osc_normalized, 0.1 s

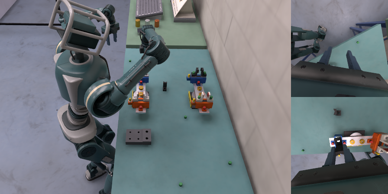R 425 38 222, 0 0 -100, -36 -93 0, 23. L 337 335 230, 1 -1 -100, 96 27 0, 47. Base. Camera -212 -964 1110, 38 60 -70, 85 -52 2

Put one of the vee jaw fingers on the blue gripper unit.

[-0.016, 0.024, -0.053, -0.002, -0.001, -0.074, 1.00, 0.000, 0.000, 0.000, 0.000, 0.000, 0.000, 0.15, 0.000, 0.000, 0.000]
